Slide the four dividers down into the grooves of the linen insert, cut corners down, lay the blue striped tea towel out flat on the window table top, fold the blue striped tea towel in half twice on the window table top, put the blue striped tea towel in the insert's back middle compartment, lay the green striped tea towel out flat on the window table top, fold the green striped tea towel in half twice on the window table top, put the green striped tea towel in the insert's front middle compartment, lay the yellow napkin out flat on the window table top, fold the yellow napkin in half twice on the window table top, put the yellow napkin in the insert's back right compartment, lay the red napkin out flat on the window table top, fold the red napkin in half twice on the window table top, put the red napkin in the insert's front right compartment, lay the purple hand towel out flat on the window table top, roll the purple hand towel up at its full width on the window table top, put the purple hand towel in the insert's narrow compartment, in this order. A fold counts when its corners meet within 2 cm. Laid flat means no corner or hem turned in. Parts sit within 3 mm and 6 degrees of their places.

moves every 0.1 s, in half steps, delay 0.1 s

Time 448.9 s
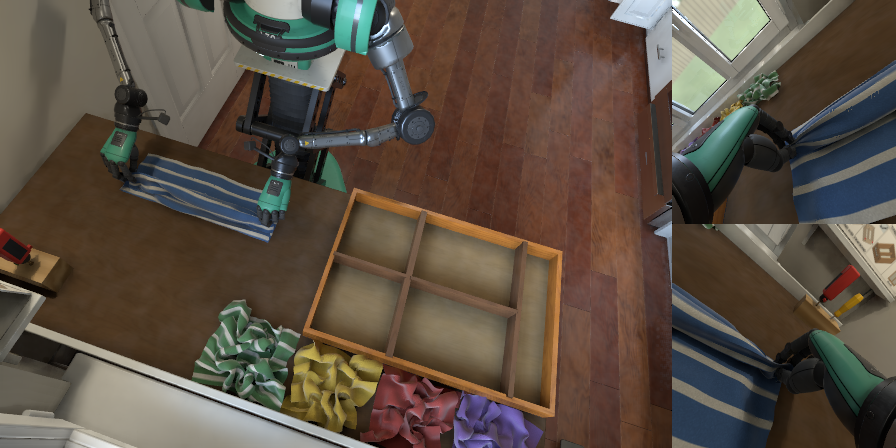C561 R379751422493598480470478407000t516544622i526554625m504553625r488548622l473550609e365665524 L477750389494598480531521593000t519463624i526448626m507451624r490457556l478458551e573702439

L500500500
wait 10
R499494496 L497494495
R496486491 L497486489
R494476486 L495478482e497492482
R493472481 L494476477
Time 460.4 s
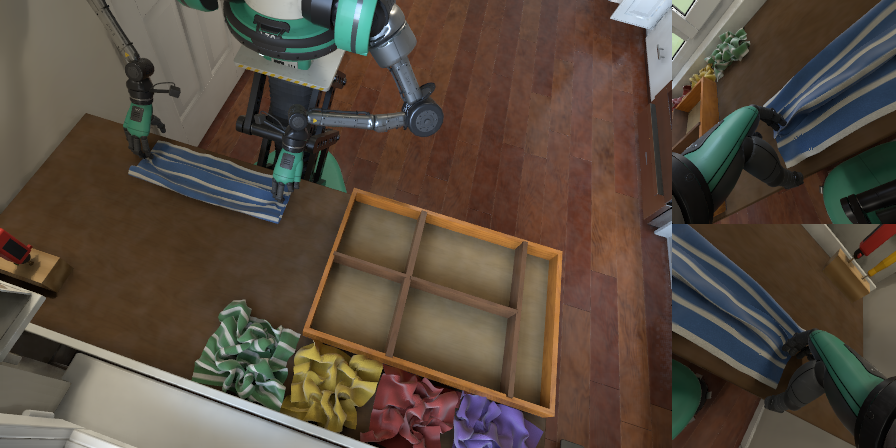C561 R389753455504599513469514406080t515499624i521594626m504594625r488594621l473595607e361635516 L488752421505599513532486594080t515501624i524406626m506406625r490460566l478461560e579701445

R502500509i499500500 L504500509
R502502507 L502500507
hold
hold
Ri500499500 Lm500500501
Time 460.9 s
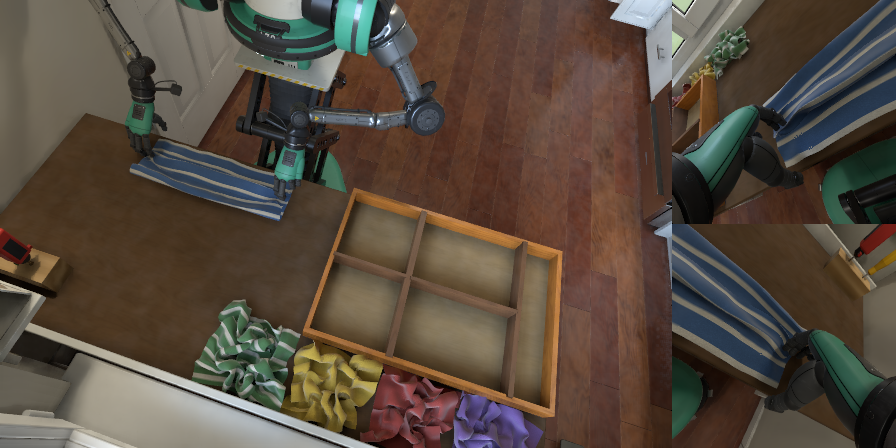C561 R390753457504599513469514406080t515499624i521594625m504594625r488594621l473595607e361635516 L489752423505599513532486594080t515501624i524406625m506406626r490460566l478461560e580700446

hold
Ri501499500
hold
L500502500
R499500496 L499502496
R497502489 L496502491
R495502482 L497502482m500499500
R494502477m500501500 L494502477
R492502471 L494504471
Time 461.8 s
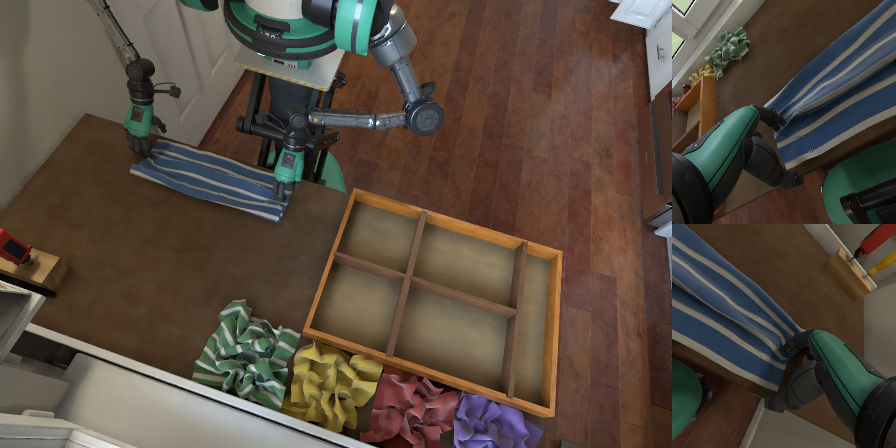C561 R389753455504599513469514406079t515499624i521593625m504593625r488594621l473595607e361636516 L488753421505599513532486594079t515501624i524406626m506407626r490460566l478461560e580700445

R492504469i500502500 L494504469
R491504466m500502500 L495504467m500497500
R490504468 L493504467m500496500
R491504466 L493504467
R491504466i499503500m500503500 L493506467m500495500
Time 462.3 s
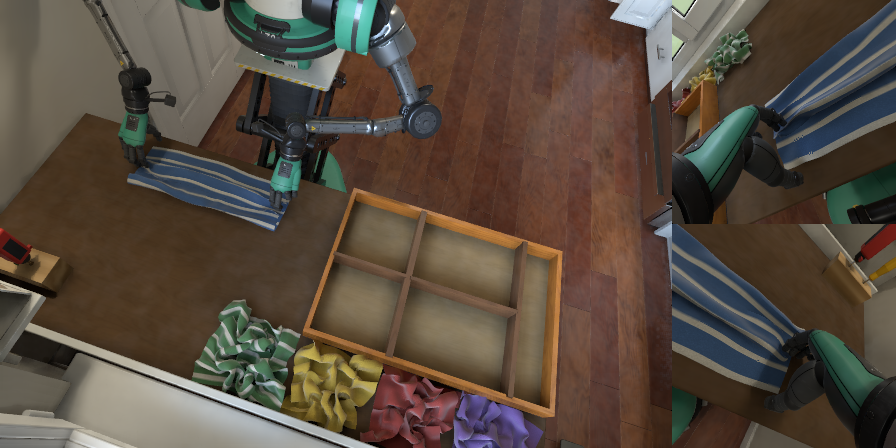C561 R387753447504599513469513406079t515499624i521593626m504593625r488594621l473595607e361644519 L486753414505599512532487594078t515501624i524406626m506407625r490460566l478461560e577701443

R490504468 L493506467
R490506468 L493506467i500499499
R490506468 L493506467m500495500
R492506469 L493506467
R494506471i501503499m500503500 L494506471i499499500
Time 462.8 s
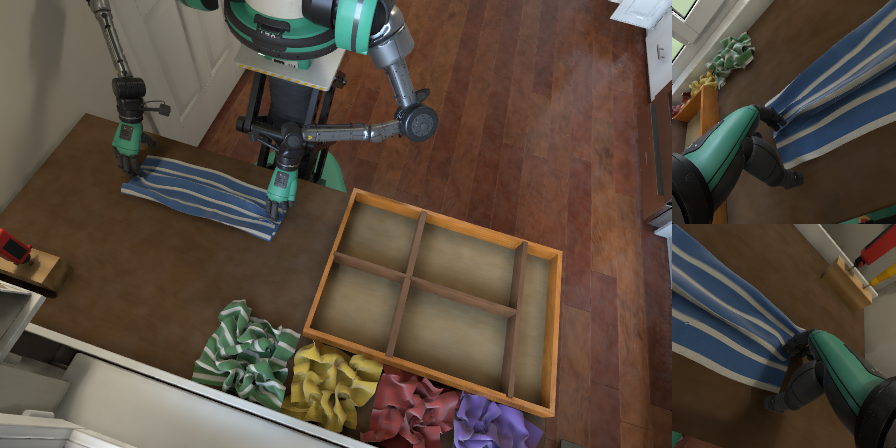C561 R385753438504599512469513406079t515499624i520594626m504594625r488594621l473595607e365661527 L484753405505599512532487594079t515501624i524406625m506407625r490460566l478461560e575701440

R494504476m500503501 L496506476m500495501
R495506482 L497504482
R495504488 L498504487
R498504493 L500506492i500499501m500495501
Rm500504500
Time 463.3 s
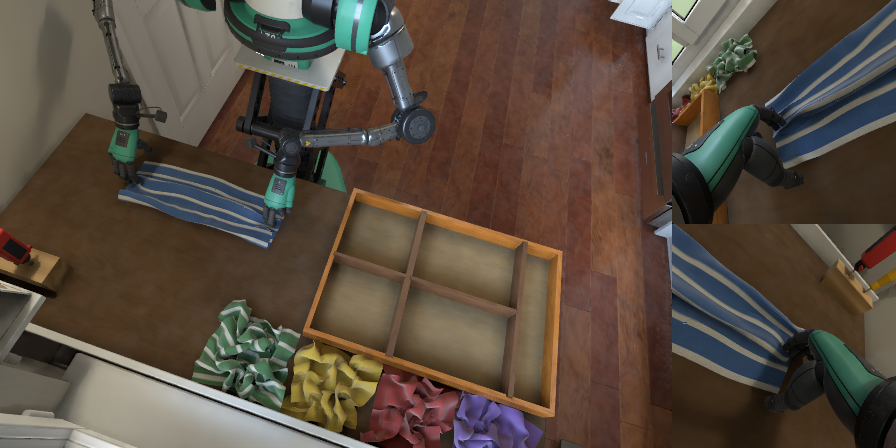C561 R384753433504599513469513406080t515499624i521596625m504593625r488594621l473595607e367669526 L483753401505599512532487594080t515501624i523405625m506406625r490460566l478461560e572702438

Rm500505500 Li501500501
hold
Rt500504500i500496500m500499500r500497500l500498501 L502504499t500495500m500501500
R500496500t500509500i500489500m500491500r500491500l500493502 L502496499t500490500i500506499m500508500
R500486500t500513500i500486500m500488500r500487500l500489502 L502486499t500486500i500509499m500512500
R500470500500500500500t500512500i500486500m500488500r500488500l500489501 L500472500500500500500t500487500i500509499m500512500
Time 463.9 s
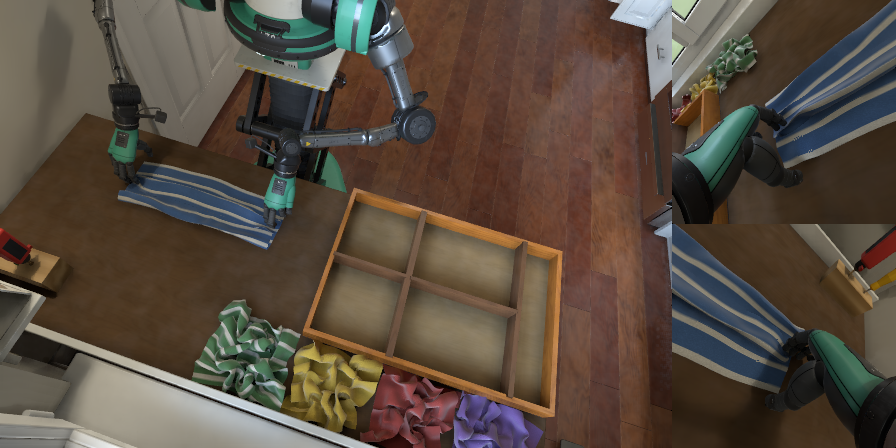C561 R384753433504599513469513406073t515503624i521592625m504591625r488591621l473592608e367669526 L483753400505599512532487594073t515496624i524407626m507407625r490460566l478461560e573702438

R501460502498500501500t500511500i500486500m500488500r500488500l500488500 L500462500498500501500t500488500i500511500m500512500
R507466506489500503500t500510500m500489500r500494500l500495500 L501468502491500504500t500491500i500513500m500512500
R510478507482500505500i500496500m500495500r500495500l500495500 L501478502484500506500t500498500i500512500m500505500
R513490506484500506500t500502500i500498500m500497500r500496500l500496500 L501490502484500506500t500499500i500505500m500504500
R512496503489500503500t500498500i500501500m499500500r500496500l500496500 L499494502488500505500t500502500i500499500m500501500
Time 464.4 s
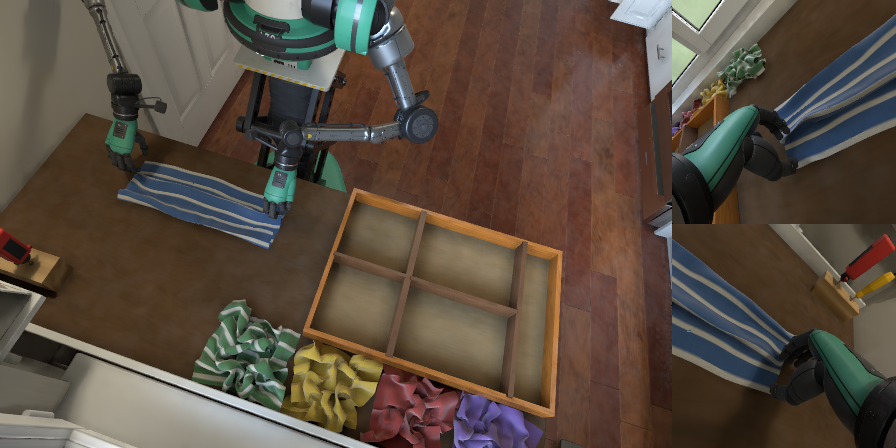C561 R384746434502600506468506405037t515520624i521573625m504573625r488575621l473577609e364656525 L483746400503600506532493595038t515479624i524426625m507426625r490460566l478461560e574700438

R506498502493500502500t500505499i500497500m500498500r500499500l500499500 Lt500493499i500502500m500505499r500500499l501499499
Rt500502500i500499500m500499500 Lt500499500i500502500m500501500r499500500l501500500
Rt500505499i500499500m500499500 Lt500496500m500502500
Rt501511498i500495499m500496499 Lt500490498i499506499m500505499r500500498l500500498
R498500499t500495500i500504500m500504500r500503500l499504500 L500502500t500504500i500497500m500496500r501500500l500500501
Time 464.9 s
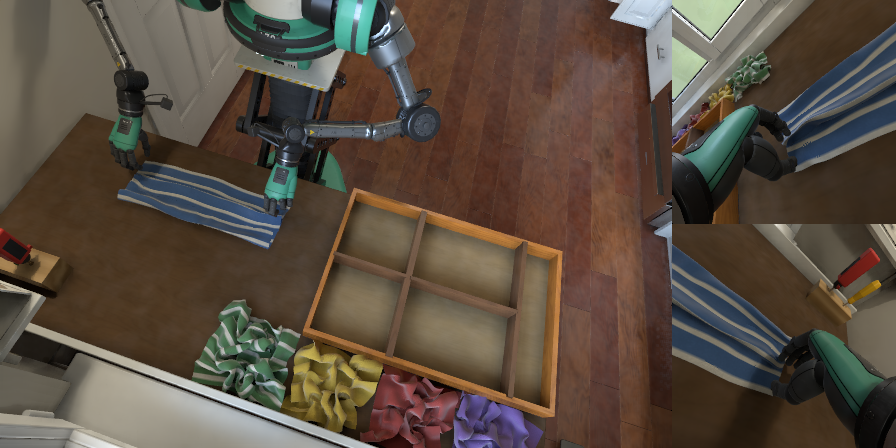C561 R386745434500600500469500405033t515523624i521571625m504571625r488572621l473574609e362651523 L483745400500600501532499595033t515477624i524428625m507429625r490460566l479461559e576700439

R495508495496500501500t499491501i500506500m500506500r500505500l499505500e506524514 L499508498495500503500t500509501i500494501m500493501r500500501l500500501
R494518492493500502500i500507501l500504500 L497518495491500504500i500493501
R494530492493500502500 L497530495491500504500i500497500m500497500
R493536494493500502500t500498500 L497536497493500502500
R495534495 L499534498496500501500
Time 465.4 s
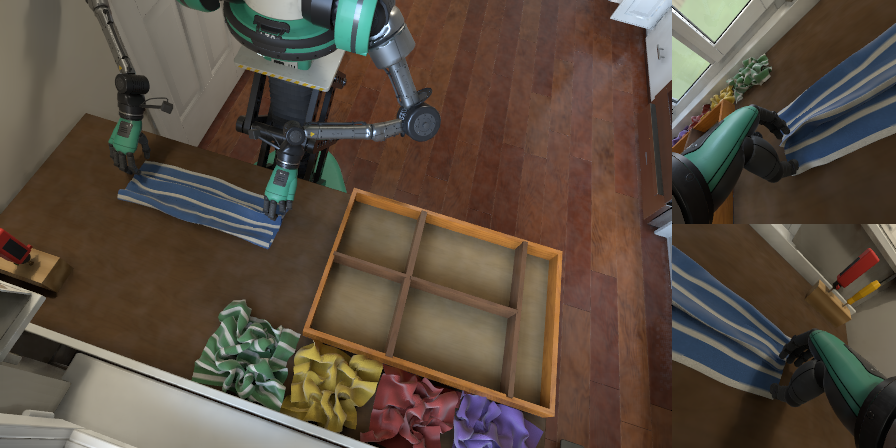C561 R385749432499600497469497405043t515518624i521576625m504576625r488577621l473579609e365660527 L483748399499600496532504595043t515482625i523424626m507424626r490460566l479461560e576701440

R499524498 L501526498
R502512499 L502514501
hold
L500500500
R499500502
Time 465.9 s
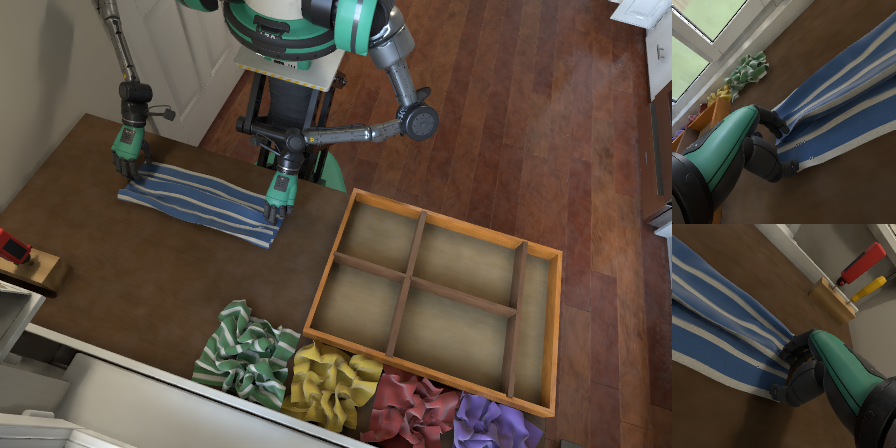C561 R384754431498600495469495405044t515517624i521577625m504576625r488577621l473579609e368668529 L483754399498600494532506595044t515483625i524424625m507424625r490460566l479461560e576702442

hold
R500500500
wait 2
R500502500 L500502500
R500504500
R500504500 L500504500
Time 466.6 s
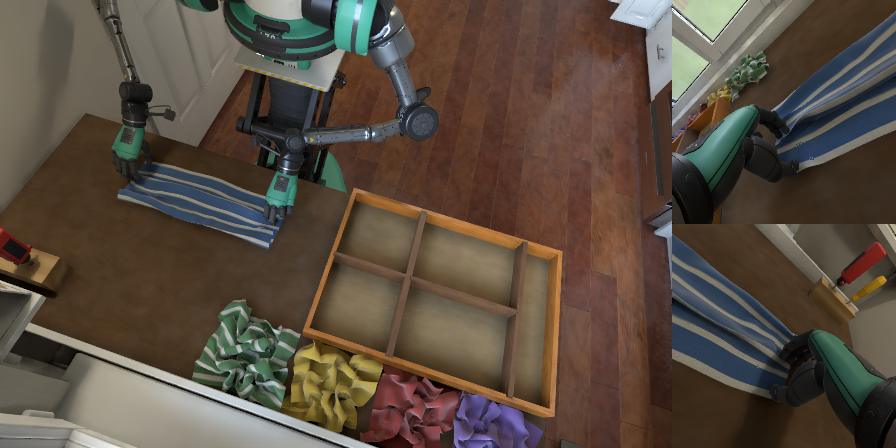C561 R384754432498600495469495405044t515517624i521577625m504576625r488577621l473579609e368668529 L482754399498600494532506595044t515483625i524424625m507424625r490460566l479461560e576702442

R500504500 L500504500
R500504500 L500506500
R500504500
Rm500500501
hold
Rt501500501
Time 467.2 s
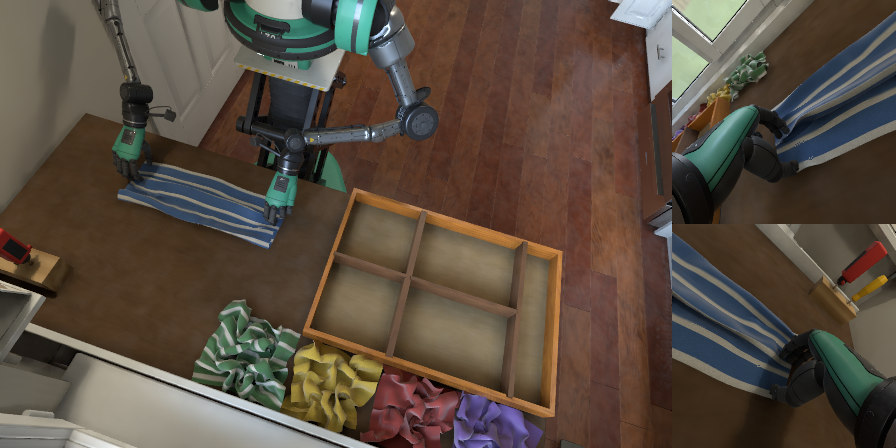C561 R384755432498600495469494405044t514517624i521577625m504576625r488577621l473579609e369669530 L482754399498600494532506595044t515483624i524424625m507424625r490460566l479461560e576702442

hold
Rt501497500i500503500m500504500r500503500l500503500 Lt500502500i500498500m499497501
R497504495t501490500i500508500m501511500r500508500l500508500 L499504496t500509500i501491500m499490501
R497504489t501482500i500513500m501518500r500513500l500512499 L497504489t500516500i500484500m499483500
R496504486t501475499i500516500m501524499r500515500l500513497 L496504486t500524499i500483500m500477499
R495504488t502472496i500517500m500526497r500513500l500512495 L498504487t501528497i500484500m500476498
R495504488t502472492i500515499m500525496r500516500l499511494 L498504487t501528493i500487499m501485499
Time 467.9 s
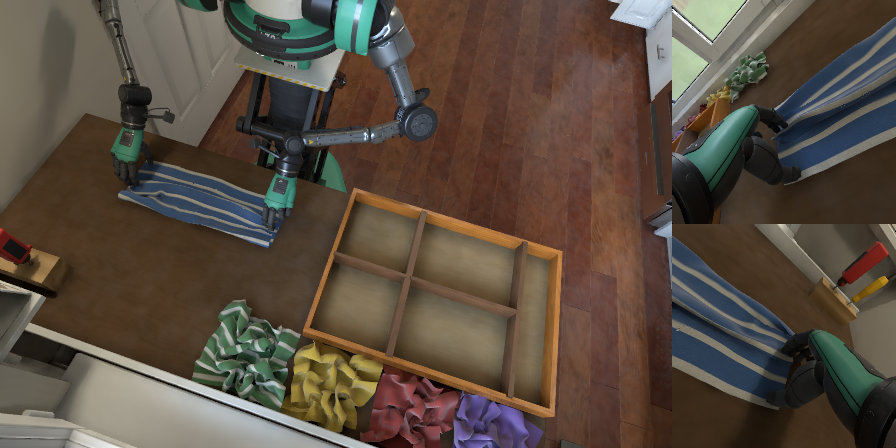C561 R384755429498600495469495405084t515498625i521594626m505599625r488593622l473594607e369671528 L482754397498600495532506595082t515501625i524405626m506402625r490460566l479461560e574702441

R496502486m499507500 L496502486t501519493i500492498m501495500
R496500486t500497499i500503499m499496502l499506497 L496500486t501509496
R494500486t498509504m499492502l499505497 L496500486t500494503m500502501
R496502486t498511505m500495501 L496502486t500489505
R498504487 L496504486t499490504
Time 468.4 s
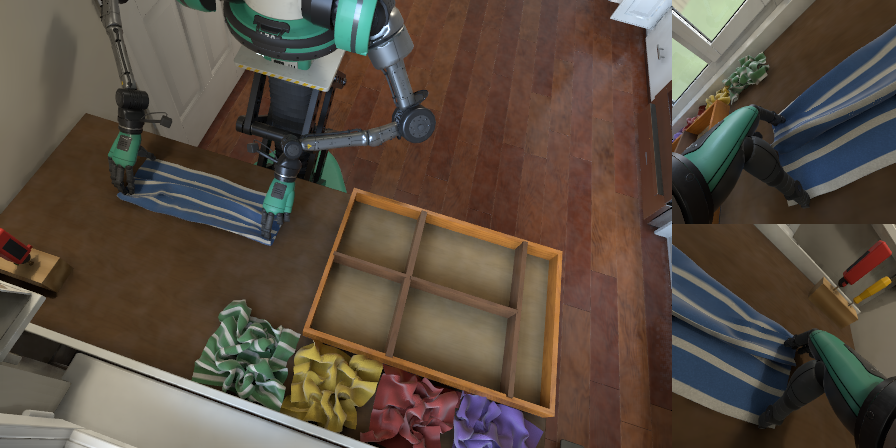C561 R382756426498600495469495405096t516480620i521605625m504609625r488606622l472602603e370674527 L481755394498600494532506595096t516523619i524398626m507393625r490460566l479461560e573703440

R496506491 L498506491t499494502
Rt500505502 Lt500494502
Rt501506502 Lt500493503
R500504500t501507503 Lt500493503
Rt500508503 Lt500492503m500499500
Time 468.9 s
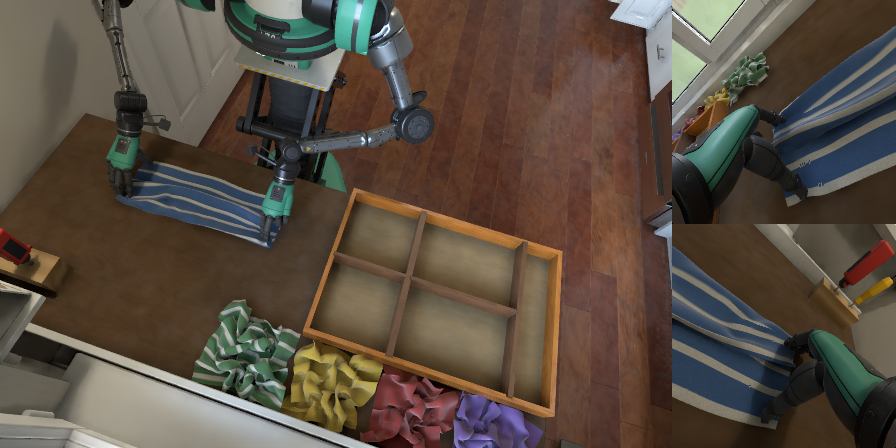C561 R382756424498600495469495405096t515484621i521605624m504607625r488606622l472601604e370675526 L480755392498600495532505595096t515516621i524398626m507394626r490460566l479461560e572703439

Lt500491503
Rt500507503
Rm500499501 Lt500491503
Rt501507502
Rt501507502 Lt500491503m499499499
Rm500499500
Lt500491503m500500499
Lm501500500
hold
Lt501491502
R498502499 L501502498
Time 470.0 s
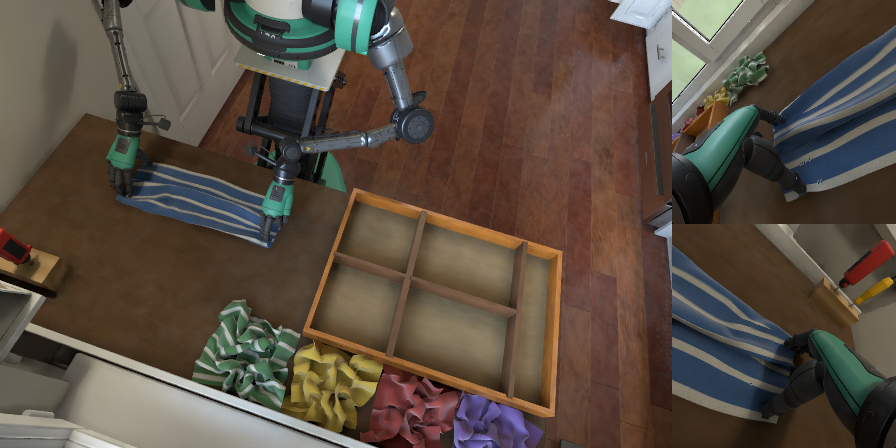C561 R382756425498600496469495405096t515488623i521605624m504606626r488606622l472602604e370675526 L480755392498600496532505595096t515512623i524398626m507393625r490460566l479461560e572703439

R500492500 L501494498t501492502
R501480498 L501482498
R501468498t500502501 L500468500t500498501
R500466500t499496499m500501500 L500464500t500505499
R499472502t499495499 L502470501t500507498
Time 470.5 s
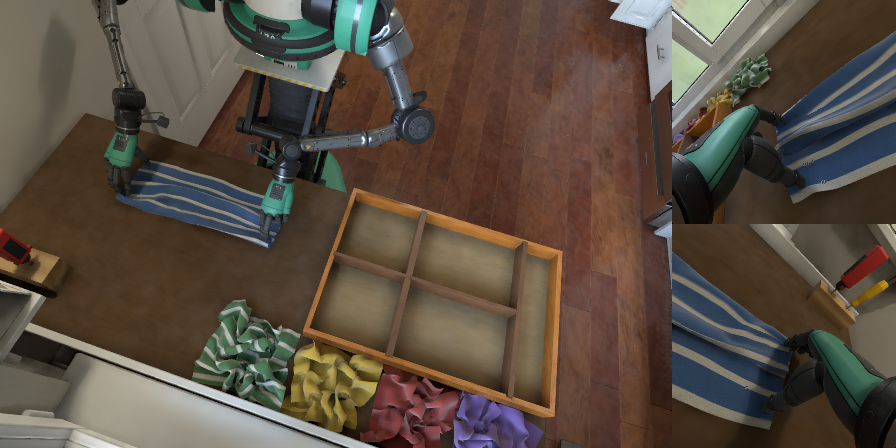C561 R382752424498600495469495405096t516493625i521606624m504606626r488606622l472602604e369672526 L480751392498600495532506595094t515505625i524398626m507393625r490460566l479461560e573702439

R500482500 L501482502t500506498
hold
hold
hold
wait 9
R501498504t500508501i500496501m500496499r500496500l500496502 L501498502t500491502i500501500m500505501
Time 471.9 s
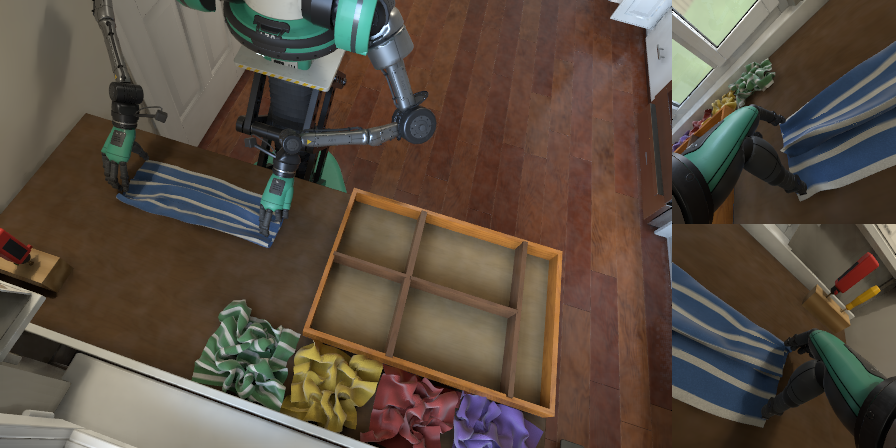C561 R382748424498600495469494405096t515488623i521606624m504607626r488606622l472602604e367669526 L480747392498600494532506595096t515512623i524398626m507393625r490460566l479461560e573702438

R502498509t500513501i500491501m500490500r500491500l500491504 L504498507t500485502i500507500m500510501
R502498513t500515501i500487501m500488500r500489500l500489505 L506498514t500484501i500508499m500512500
R504498514t500512500i500488500m500488500r500489500l500488502 L508500517t500489500i500506499m500511500
R504498516t500512500i500489500m500488500r500489500l500495501 L507500519t499490499i500508499m500511499
R504498516502500501500t500506500i500489500m500488500r500489500l499497500 L507500521502500499500t499488500i500511500m500512500
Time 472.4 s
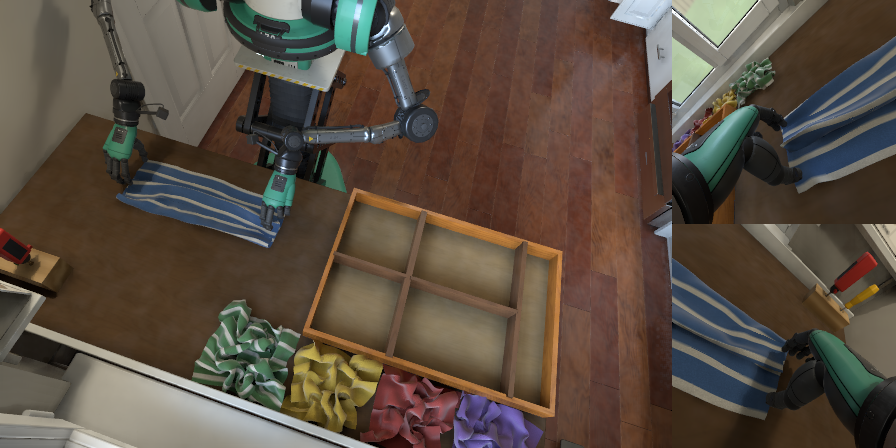C561 R383748427498600495469494405066t515508624i521588626m504590625r488590622l473585609e366664527 L482747395498600494532506595068t515492624i523410626m507410625r490460566l479461560e575701440

R506498516t500506500i500490500m500489500r500488500l499496500 L509498521t500487500i500511500m500512500
R506498514t500504500i500496500m500495500r500495500l500496500 L509500519t500489500i500512500m500512500
R504504514i500497500m500497500r500496500 L508504517t500491500i500512500m500512500
R503508511t500501500i500498500 L507510512t500502500i500501500m500501500
R502510507t500507499i500494499m500497499 L504512507t501493498i500504499m500504499r500500499l500500499
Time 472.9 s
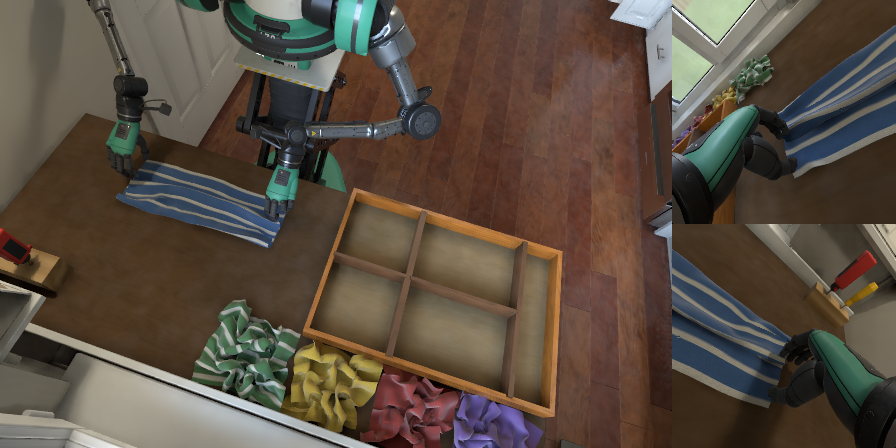C561 R384748431498600496469495405050t515514624i521579626m504580625r488580622l473581610e365660527 L484748400499600495532505595035t515477624i523427626m507427625r490460566l479461560e577701442

R501510502501500498500t500502500i500499500m500499500 L501510502t500499500i500503500m500503500r501500500l500500499
Rt500499500i500502500 L500506500t500497500i500505500m500505500l501500500
Rt500497500 Lt500501500i500500501m499500500l500500501
R500500500 Lt501487497i499506498m499506498r499500498l500500499
Lt500499500i500502500m500502500r499500500l500499500
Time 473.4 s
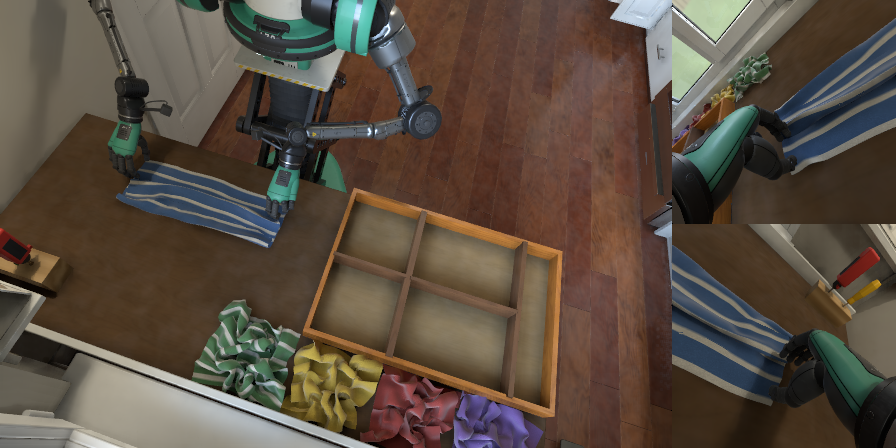C561 R384750431499600496469496405048t515515624i521578625m504578625r488579622l473581610e366662527 L484749400499600495532505595030t515475624i523430626m506430625r491460566l479461560e577701443

Lt500497500i500504500m500502500r499500500l500500499
R500506500 L500504500t499506502i501499501m500499501r500500501l500500501
R500512500 L500508500
R500516500 L499516502
R502518501499500502500 L499518502t500501500i500499500e500498500
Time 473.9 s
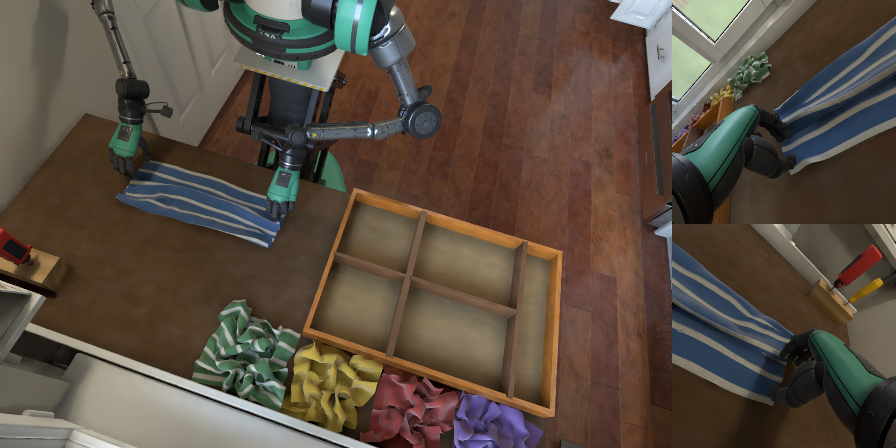C561 R384751431499600496469496405048t515515624i521578625m504578625r488579622l473581610e366663528 L484751400499600495532505595027t515474625i524433626m506432625r490460566l479461560e577701443

R502518501 L501518502e500498500
R500512500 L502512501500498500500e502498501
R500506500 L501508502e501502502
hold
L500500500
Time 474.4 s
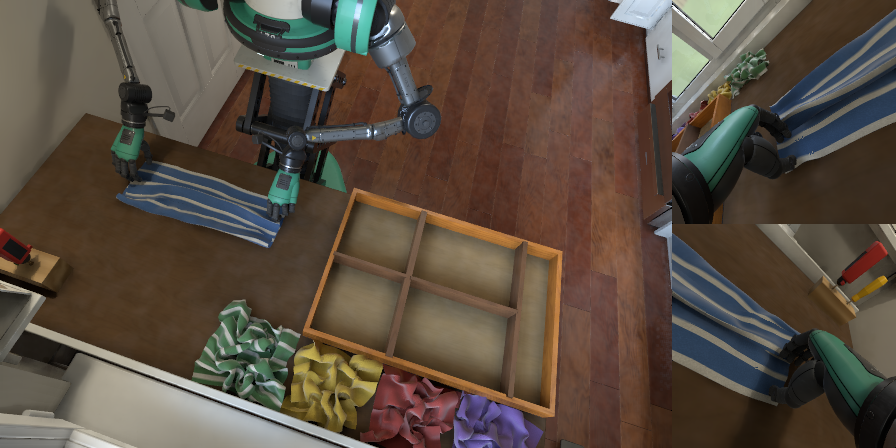C561 R384755431498600496469495405048t515515624i521578625m504578625r488579622l473581610e368668529 L484754401499600495531505595028t515475624i524432626m506432625r490460566l479461560e577701443

hold
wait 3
R500502500 L500502500
R500504500 L500504500
R500504500
L500504500
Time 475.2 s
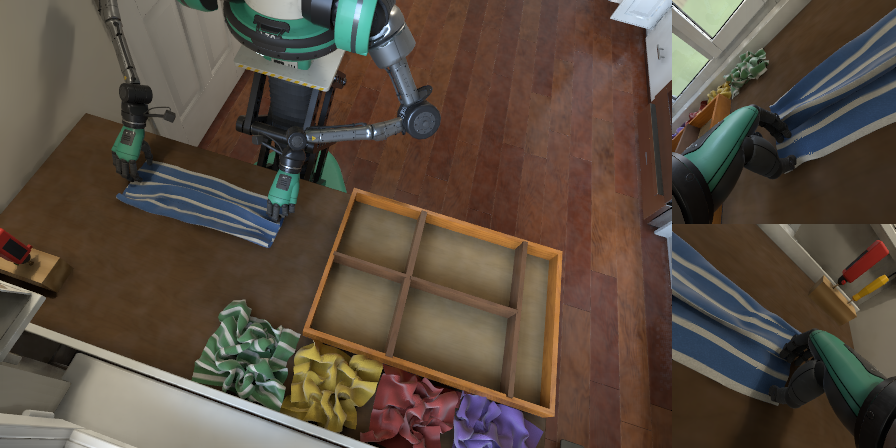C561 R384755431498600496469495405048t515515624i521578625m504578625r488579622l473581610e369669529 L484754401499600495531505595028t515475624i524432626m506432625r490460566l479461560e577701443

R500504500
hold
Lt501500500m501500500
Rt500500501
hold
Lm500499500
hold
R498504499t501494500i500505500m500506500r500505500l500505500 L499504498t501507500i500494500m499494500
R497504497t501490500i500508500m500508500r500508500l500507500 L498504491t502514500i500489500m500489500
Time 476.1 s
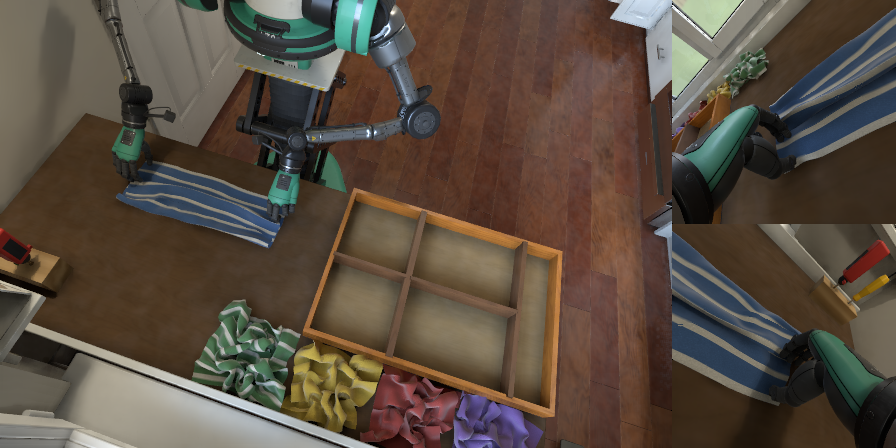C561 R384755431498600496469495405048t514515625i521578625m504578625r488579622l473581610e369669529 L484754401499600496531505595028t514474624i524432626m507431625r490460566l479461560e577701443

R497502495t501489500 L498502487t502522500i500485500m500485500
R497502495t501490500 L496502486t502523499i500488500m500488500
R497504495 L495504488t501519499
R497502495 L495502488
R499502496t500502500i500498500m500499500r500496500l500497500 L496502491t500504500i500500499m500501500
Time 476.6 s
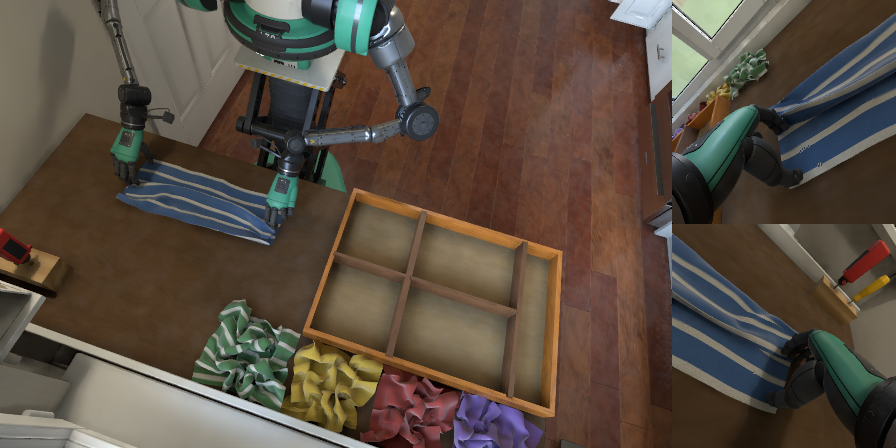C561 R384755430498600496469495405066t516505625i521586625m504586625r488587622l473588609e369670529 L483755398499600496531505595069t516499624i524415626m506414625r490460566l479461560e575702442

Rt500509500i500496500m500498500r500494500l500494500 Lt499489501i500504500m500504500r500500499l500500499
Rt500516500i500493500m500496500 Lt499478501i499508500m500508499r500500497l501500497
Rt500517499i500493500m500496500r500497500 Lt500471500i499510500m500510499
R498504499t500511499i500494500m500495500r500496500l500497500 Lt501480499i499508499m500508499r500500497l501499497
Ri500495499m500494499r500492500l500493500 Li500507499m500507499r500500497
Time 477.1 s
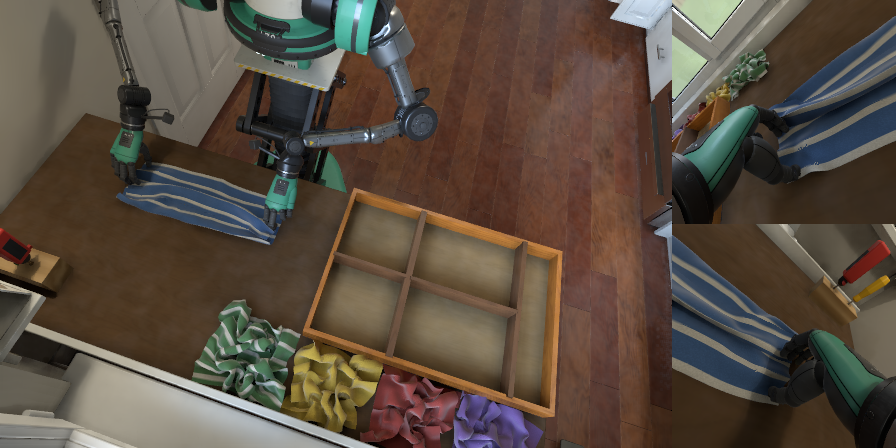C561 R384755429498600496469495405049t515516625i521579625m504582625r488581622l473582610e369671528 L483754397499600496531504595048t515485624i523422625m506422624r490460564l479461557e575702441

Ri500496500m500494500r500492500l500492500 L501502498t500497499i500506500m500506500r500500497l500500498
Rt499500500r500493500l499494500 Lt499501500r500500497l500500498
Rt500499500m500497500l500496500 Ll500500498
Ri500499500m500497500r500497500l500497500 Li501501500m500502501r500499499l500499499
Ri500499500r500498500l500497500 Lt499502501
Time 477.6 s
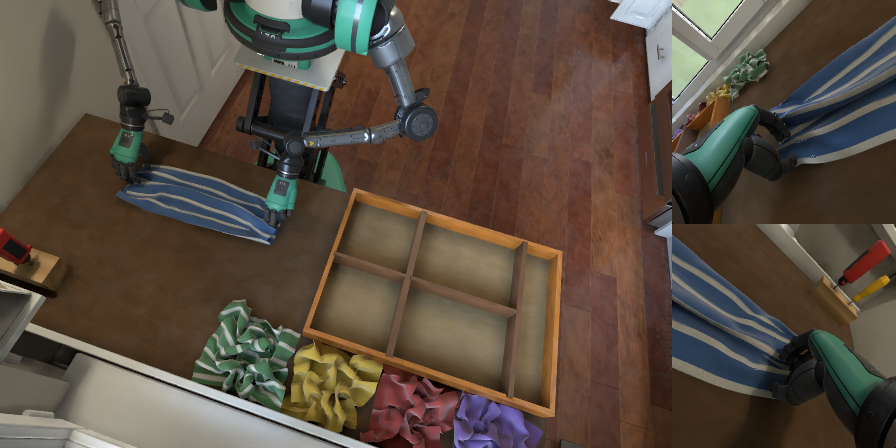C561 R383755429498600496469495405039t515520624i521574625m504574625r488570622l473572610e369671528 L483755396499600496531505595030t516476623i523431625m506431624r490460559l479460554e575702442

R500500500r500498500 Lr500499502l500500502
R500500500496500501500i500499500 Li500501500r500500503
R501500502489500503500m500499500r500499500 Lm500501500r500500503l501501503
R503500505484500504500l500499500 Li500501500r500500502
R501500504482500505500r500499500 Lr500500502l500501502
R501500504479500507500i500499500
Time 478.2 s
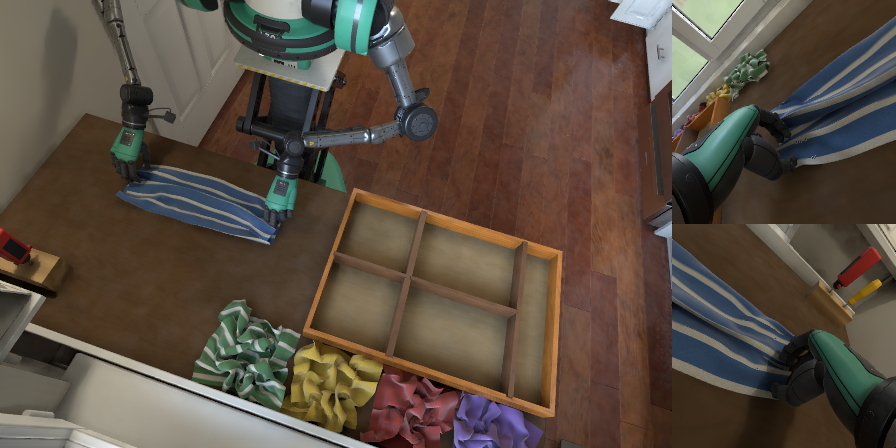C561 R384755429496599489469489406038t515520624i521573625m504573625r488568622l473570610e370671531 L483755396499600495531505595029t515476624i524432625m506432625r490459563l479460557e575702441

R501500504481500507500t500494501i500506500m500507500r500511500l500512500 Li500501500l500500501
R499500502484500504500t500487501i500512500m500512500r500514500l500516500 Lr500500501
R499502502489500503500t500483501i500512500m500512500r500512500l500514500
Rt500482500r500510500
Rt500483499i500503500l500504499
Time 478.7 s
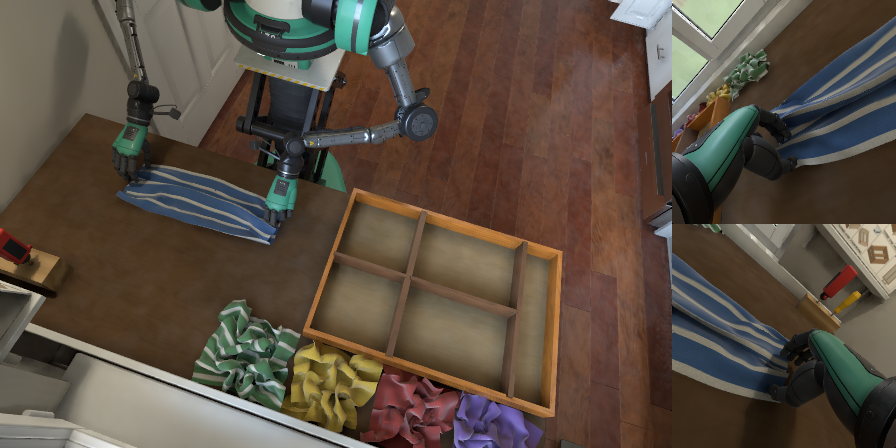C561 R384753429492597475470474408053t515515624i521583626m504583625r488580622l472585610e376675538 L483755396499600496531505595028t515476624i524433625m506433625r490460565l479461558e575702441

Rt501484499
Rt501485499 Ll500500501
hold
hold
hold
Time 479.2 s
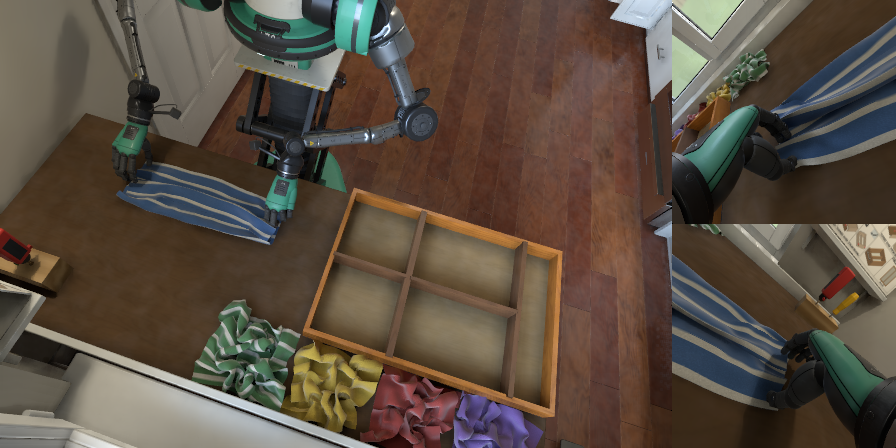C561 R384753429492597475470474408065t515506624i521586626m504586625r488587622l472589609e376675538 L483755396499600496531505595028t515476624i524433625m506433625r490459565l478461559e575702441

R500512506t500496500i500497500m500497500r500497500l500495500
R503514511t500506500i500491500m500491500r500492500l500490500
R504516514t500510500i500488500m500488500r500488500l500488500
R502516513t500510500i500488500m500488500r500488500l500488500
R501516511t501510500m500490500r500489500l500494500
R500516508t501509501i500494500m500495500r500494499l500495500
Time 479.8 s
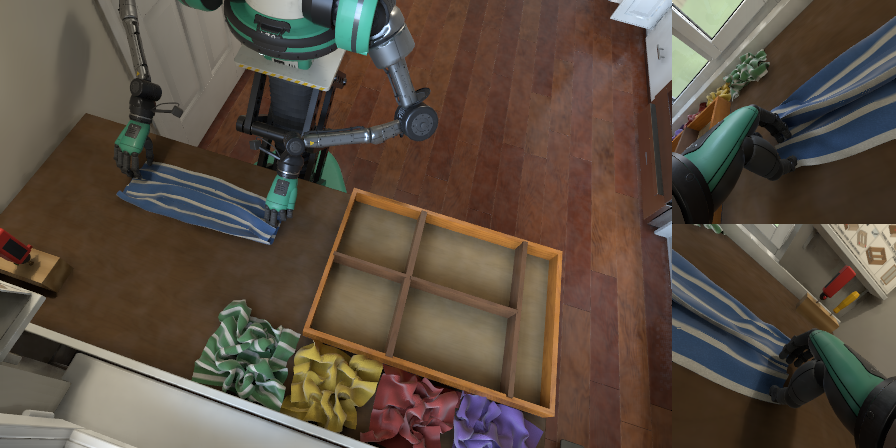C561 R385754432492597476470474408042t514517624i521574626m504574625r488575622l473575609e377675540 L483754397499600495531505595028t515476624i524433625m506433625r490459565l478461559e575702441

Rt501499501m500499500r500494499l500494500
R498512501498502499500t501508499i500491498m500496499r500494500l500492500
Rt500499501i500499500m500498500r499500500l500499500
R498510499t501504499i500497499m500498499r500498500l500498500
Rt501506499i500495499m500497499r500496500l500497500
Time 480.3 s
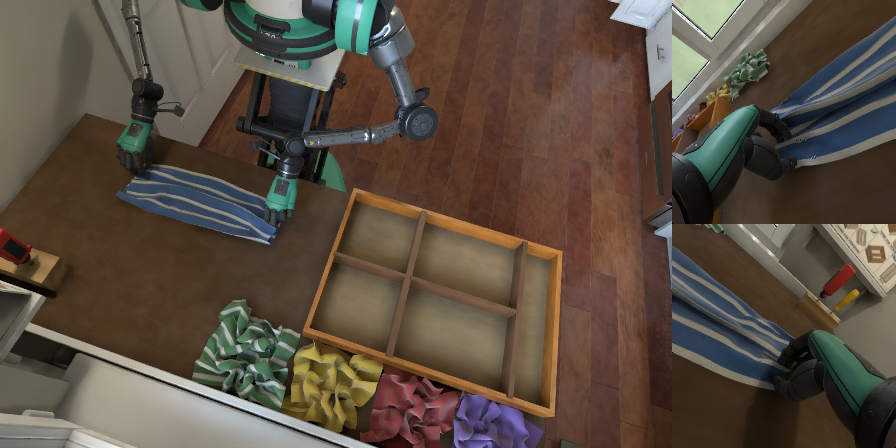C561 R385755433492597475469474408019t515531623i521564625m504566625r488565622l473566609e378676541 L483755397499600495531505595028t515476624i524433625m506433625r490459565l478461559e575702441

Rt501504499i500495499l500496500
R498504499t500499501i500498500m500499500
Rm500500501r500497500l500498500
R499502498502500501500t499494502i500501501l500498500
R499504496506500500500l500498500
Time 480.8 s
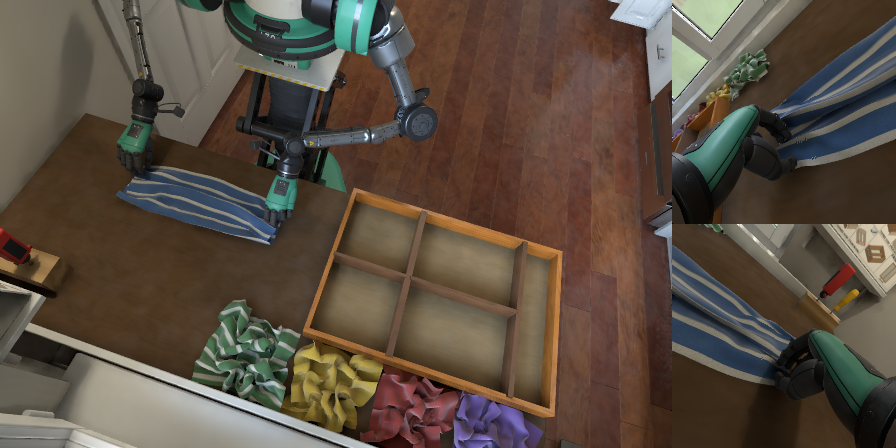C561 R385755433492596475469474409011t516536622i521561624m504564624r488561622l473563609e379676542 L483755396499600496531505595029t515477624i524433625m506433625r490459565l478461559e575702441

R497506495511500497500t499494502m500499500r500499500l500498500 L498504499502502501500
R495506495516500494500r500499500
R495508495521500493500t500494502 L501502498502500499500
R493508494523500494500r500499500l500499500 L501502498502500499500
R495510495523500494500 L498502499502500499500
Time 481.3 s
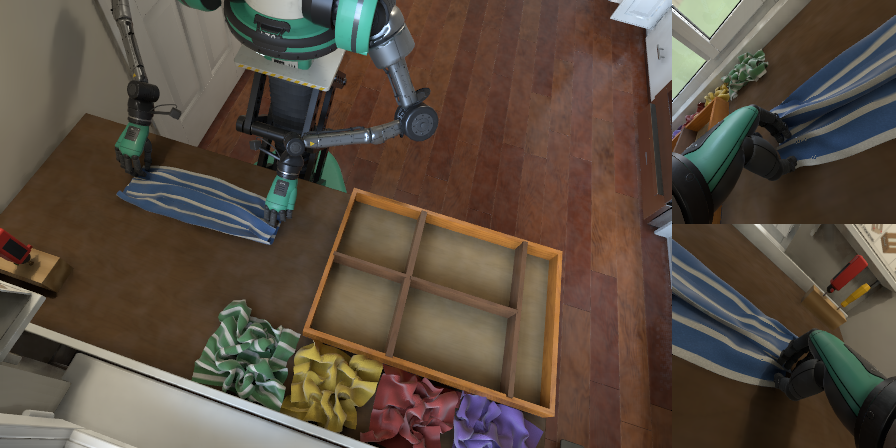C561 R385755432495599485469484406013t515534622i521562625m504564625r488558622l473560609e372672535 L483755397499600497532503595028t515476624i524433625m506433625r490459565l478461559e575702441

R495508496516500494500 L498502499
R496508499511500497500 L498502499502500501500
hold
hold
hold
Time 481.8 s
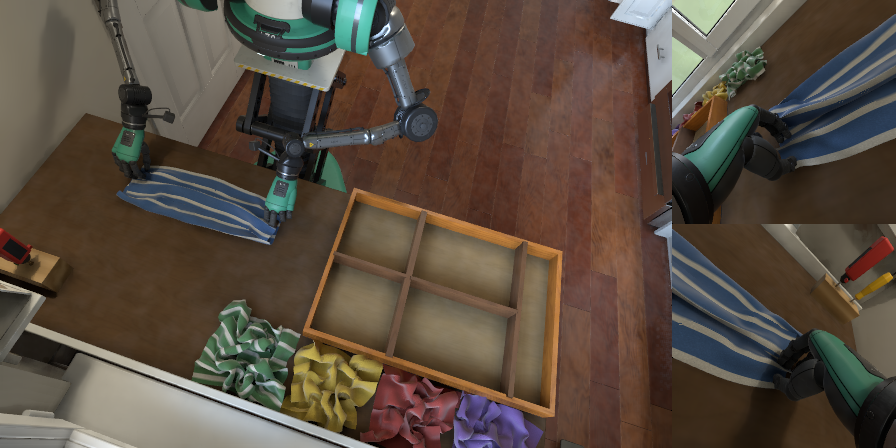C561 R384756431499600497469497405014t516533623i521561625m504563625r488558622l473559609e369670529 L483755397499600499532501595028t515476624i524433625m506433625r490459565l478461559e575702441

Rt499500500i500498500m500499500 Lt501498500i500502500m500502500
Rt499504499i500496499m500498499 L500504500t501493499i499504500m500504499r500500498l501500498
R498506501t500506499i500495499m500497500 Lt501491498i499505499m500505498r500500497
R498504501m500498500r500499500l500499500 Lt501491498m500504499l501500497
Li500503499m500503499r500500497
R499504502t500503500i499497500m500498500r500498500l500498500 L499502498m500502500r500500497l500500498
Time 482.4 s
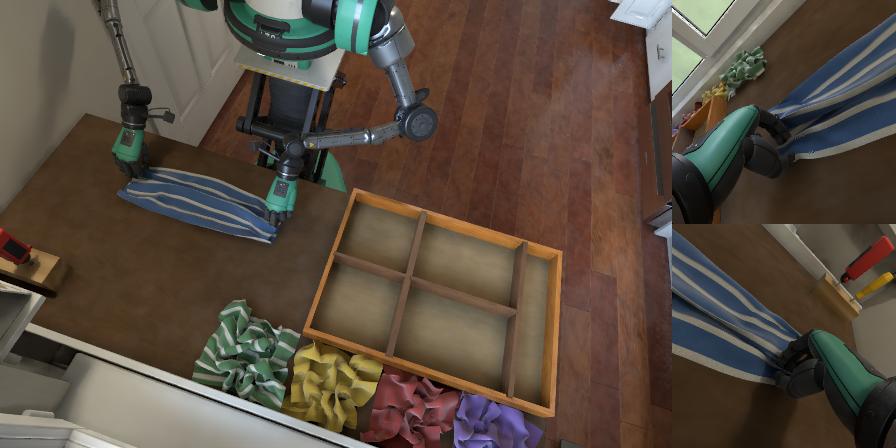C561 R384756431499600498469497405006t516538622i521557624m504560624r488557622l473559609e369670529 L483755397499600499532501595015t516468622i523438624m506438624r490460562l479461556e575702441

Rr500498500 L500504500t500498500i500502500m500502500l500500498
R499506502t500503499i500497499m500498500r500498500l500498500 Lt500497500i500502500r500500497l500499498
Rt500504499i500496499m500498500r500497500l500498500 Li500502500m500502500l500499498
Rm500498500l500498500 Lt500497500i500503500m500502500r499499498l500499498
L501506498t500496500i500503500m500503500l500499498
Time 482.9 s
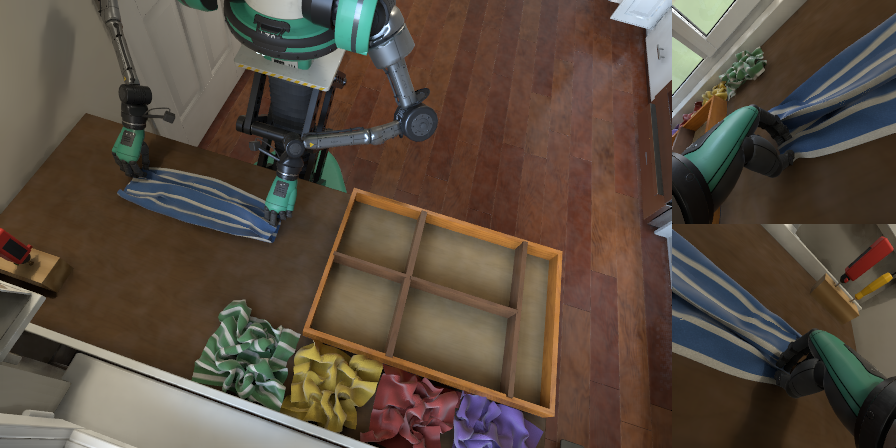C561 R384756431498600497469497405003t516539622i521556625m504558624r488554622l473556609e369670529 L483755397499600499532502595012t516467623i523440624m506440624r490460558l479460553e575702441

Rt500504499i500496499 Lt500496499i500503499r500499499
Rm500499500l500499500 Lt500495499i500503499m500503499r500499499l500499499
Rr500499500 Li500503500m500503499
Ri500496499 Lr500499499
Rm500499500l499499500 Lt501496499r500499499
Rt500505499 Lt501495499i500502499m499503499
R499506502i500495499l500499500
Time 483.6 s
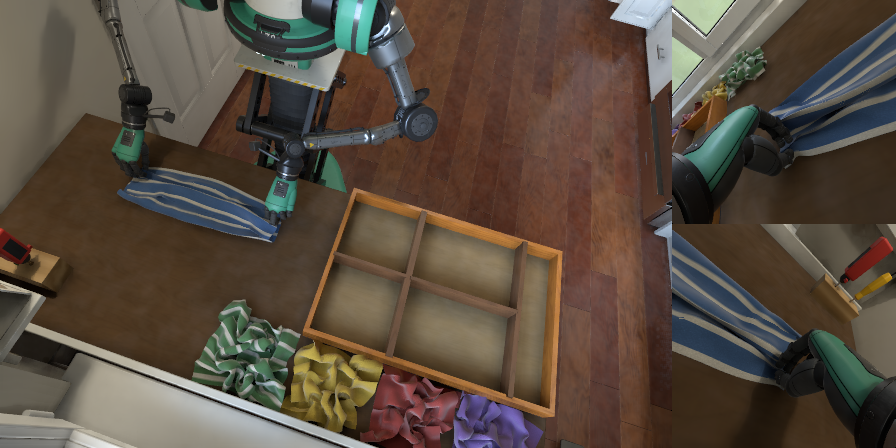C561 R384756431498600497469497405002t516539623i521555625m504556625r488552622l473554609e369670529 L482755396499600499532502595007t515465623i523444624m507442624r490458556l478458551e575702441

Rt501512496i499492497m500497499r500499500 Lt501488496i499505498m499506498r500500501
Rt502522490i499486494m500494497l500499500 Lt503478491i498510496m500511495l501501501
Rt503527487i499483493m500493497r500499500 L500504500t503476489i497512495m500512494
R498504501 L500502500i498511496
Rm500495498r500499500l500499500 Lr499499499l500499499
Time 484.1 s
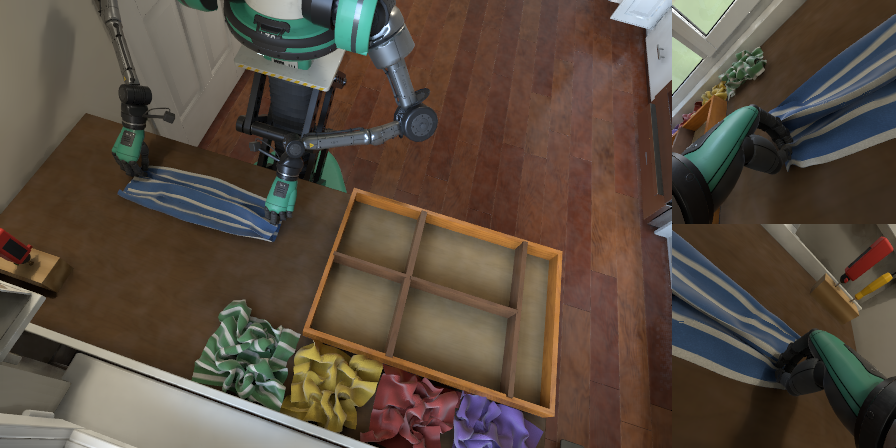C561 R384756431498600497468497405000t516542622i522554625m504553623r488551622l472553609e369670529 L483755396499600499532502595000t516459621i523446623m507447622r490458557l479459552e575702441

Rt502525487i495483493m500495498r500498500l500498500 Lt503479490i498512495m498510495
Rt502525487 Lt503478490i497512495m498511495
Rm501495498
Rt505525487i503481492 L500504500i498513495
Li498514495m500511495
Lt503477489
